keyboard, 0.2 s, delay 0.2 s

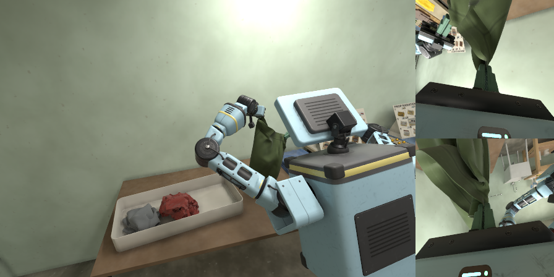R 404 490 1060, -89 37 -29, 31 0 -95, 2. L 248 353 1061, 45 54 71, -85 0 53, 3. Base. Camera 906, -4 40 92, 100 9 0

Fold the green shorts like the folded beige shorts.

R> d17 r27 w4 e2 l1 x2 L> a7 f21 s2 e4 x2
